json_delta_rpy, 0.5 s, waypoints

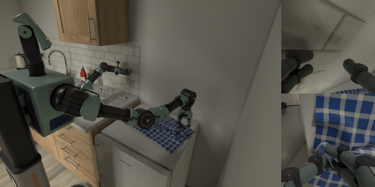R 588 -552 84, 1 0 -100, 3 100 0, 0, tips 0 -5 146, 12 3 147, -12 3 147. L 805 49 302, 73 -63 -25, -49 -75 45, 43, tips 0 31 145, 12 -29 147, -12 -30 147. Camera -232 -759 683, 76 50 -41, 56 -83 2

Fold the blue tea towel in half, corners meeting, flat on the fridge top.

{"right": {"position": {"x": 8.7, "y": -2.4, "z": 20.0}, "rotation": {"roll": -0.1, "pitch": 0.1, "yaw": 0.0}, "thumb": {"thumb_x": 0.0, "thumb_y": 26.0, "thumb_z": -15.4}, "index": {"index_x": 0.0, "index_y": -19.7, "index_z": -10.1}, "middle": {"middle_x": 0.0, "middle_y": -20.1, "middle_z": -11.0}}, "left": {"position": {"x": -0.2, "y": 0.1, "z": 0.1}, "thumb": {"thumb_x": 0.0, "thumb_y": 0.8, "thumb_z": -0.1}, "index": {"index_x": 0.0, "index_y": -0.3, "index_z": 0.0}, "middle": {"middle_x": 0.0, "middle_y": -0.7, "middle_z": 0.0}}}
